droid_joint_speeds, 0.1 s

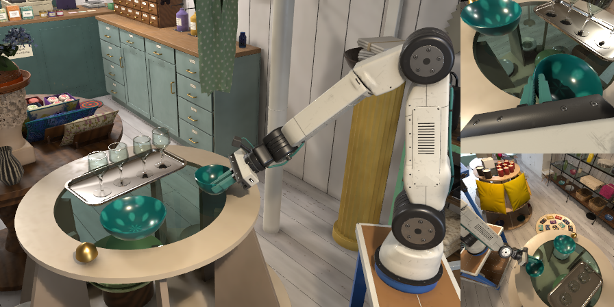R joints 14 3 134 110 22 37, 788 -91 1034, 80 16 -59, 34 -91 22, 8. Camera 611 1004 1706, 11 -88 -45, -99 -13 1

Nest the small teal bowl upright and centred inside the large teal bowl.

[-0.03, -0.15, -0.06, -0.45, -0.09, 0.51, 1.00]
